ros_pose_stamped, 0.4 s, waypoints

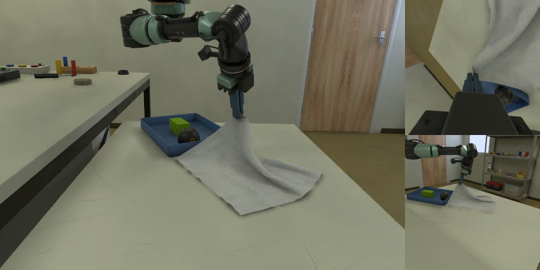R 438 208 830, -52 17 -84, 56 -68 -48, 2. Camera 1189 103 1019, -95 2 -32, 1 100 2
pose: {position: {x: 0.4375, y: 0.2082, z: 0.8303}, orientation: {x: -0.889, y: -0.357, z: 0.220, w: 0.182}}
gripper: {position: 0.0025}

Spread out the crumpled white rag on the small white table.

pose: {position: {x: 0.4380, y: 0.2084, z: 0.8313}, orientation: {x: -0.916, y: -0.348, z: 0.126, w: 0.154}}
gripper: {position: 0.0002}
